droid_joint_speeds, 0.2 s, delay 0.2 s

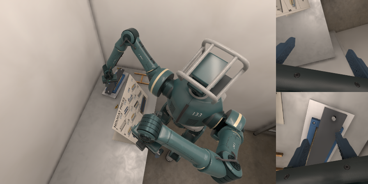R joints 3 133 -65 112 -49 32 -82, 174 -589 109, -4 -6 -100, 80 -60 1, 56. L joints 122 2 -77 64 -65 115 -109, 415 -28 455, 0 0 -100, 0 100 0, 110. Torso joints 448. Base. Camera 549 47 1073, -41 -37 -83, -67 74 0

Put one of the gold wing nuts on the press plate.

[0.02, -0.04, 0.21, 0.15, -0.21, 0.04, -0.27, 0.49, 0.00, 0.00, 0.00, 0.00, 0.00, 0.00, 0.00, 0.00, 0.000, 0.000, 0.000, 0.00]
